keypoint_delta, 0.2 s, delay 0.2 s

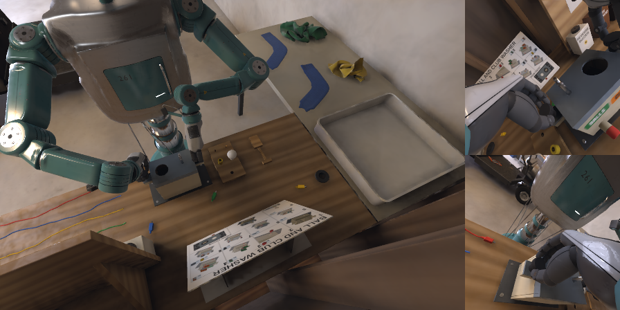R -314 690 335, 0 100 0, -6 0 100, 23, tips 15 28 124, 24 66 125, 7 66 125. L -131 690 414, 0 100 0, -28 0 96, 23, tips 15 -26 124, 24 -63 126, 6 -64 125. Base. Camera 863, 0 86 51, 100 0 0

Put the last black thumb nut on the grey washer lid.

R500500500481500519517500481t502515496i499493498m500493497 L500501501523500486478501516t501487497i499508498m500506497 B500500500
